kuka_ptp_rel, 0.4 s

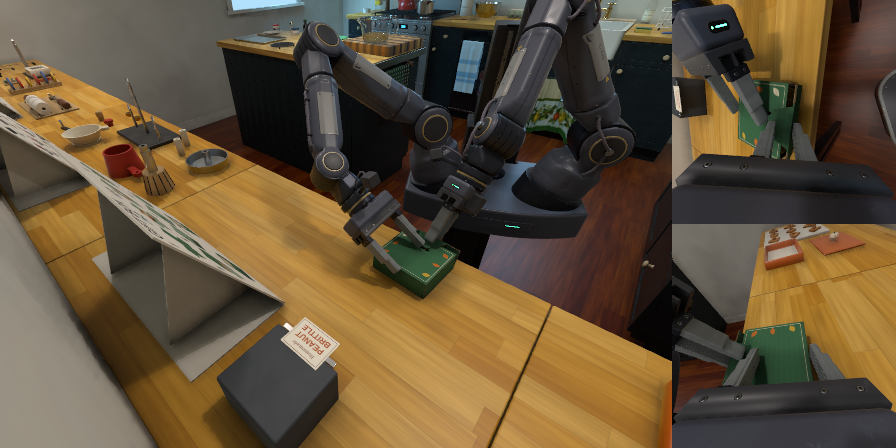R joints 60 38 51 109 17 38 -96, 471 -185 930, 30 79 -54, 90 -42 -12, 72. L joints -87 53 -51 113 -108 -19 47, 402 -137 929, 46 -36 -81, -74 35 -58, 25. Torso joints 480. Base. Camera 951 -159 1374, -74 -26 -62, -31 95 -3

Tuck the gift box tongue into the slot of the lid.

R: GRIP(72.8)
L: PTP_REL {A1 0.28, A2 -0.90, A3 1.41, A4 1.40, A5 1.52, A6 1.68, A7 -1.86}
L: GRIP(23.5)
